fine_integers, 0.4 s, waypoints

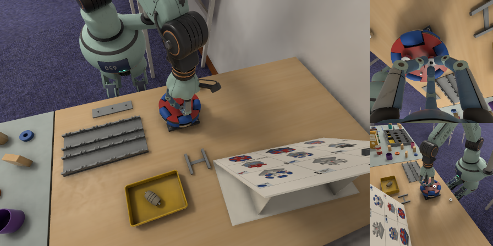R 458 279 99, -1 0 -100, 63 -78 0, 16, tips 0 -16 147, 13 8 147, -15 7 147. Base. Camera 791 215 572, -49 11 -86, 17 98 3
45773,27874,9853,-29615,-10419,98,1565,0,-1576,14678,1342,757,14667,-1461,722,14736,0,0,0

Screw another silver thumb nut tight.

45794,27762,9590,-31094,4816,158,1138,0,-1369,14574,967,1057,14632,-961,731,14524,-13,-8,0
